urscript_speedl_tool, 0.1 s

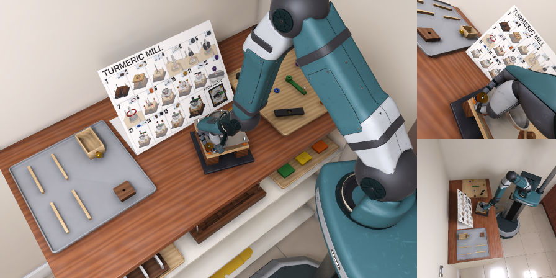R -7 926 707, 0 100 0, -72 0 70, 15, tips 16 26 124, 15 67 126, 6 44 70. Base. Camera 1029, -1 78 62, 100 1 0

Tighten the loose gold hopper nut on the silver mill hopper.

speedl(in_tool([0.000, 0.000, 0.000, 0.00, 0.00, 0.00]), a=5)
rq_move(226)
set_thumb([-0.052, 0.036, 0.000])
set_index([0.046, -0.031, 0.000])
set_middle([0.000, 0.000, 0.000])
set_base([0.000, 0.000, 0.00])
